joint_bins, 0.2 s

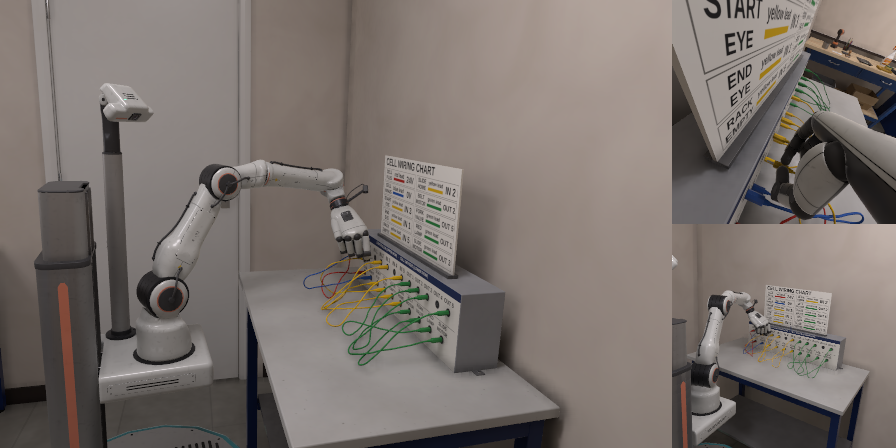R joints -17 24 74 -67 100 94, 708 49 128, 30 5 -95, -11 -99 -9, 0, tips 26 53 155, 26 78 157, 9 65 88, -14 61 79, -31 59 72. Torso joints 283. Base. Camera 16 -1390 573, 37 91 -20, 93 -37 4

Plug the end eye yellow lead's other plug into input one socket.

128 130 125 128 129 127 0 128 127 129 128 129 129 128 128 128 128 128 128 128 128 128 128 128 128 128
